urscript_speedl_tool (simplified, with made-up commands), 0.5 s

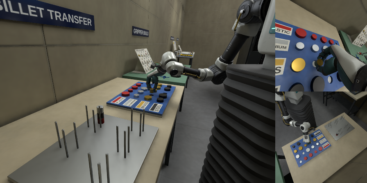R 100 285 846, 0 100 0, -61 0 79, 20, tips 14 27 124, 25 62 126, 6 62 125, -10 43 56, -22 42 51. Base. Camera 339, 1 34 94, 100 -3 0

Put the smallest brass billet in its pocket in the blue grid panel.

speedl(in_tool([0.000, 0.000, 0.016, 0.00, 0.01, 0.00]), a=5)
rq_move(243)
set_thumb([0.000, 0.000, 0.000])
set_index([-0.001, -0.001, -0.002])
set_middle([0.000, 0.000, 0.000])
set_ring([0.000, 0.000, 0.000])
set_little([0.000, 0.000, 0.000])
set_base([0.000, 0.000, 0.000])
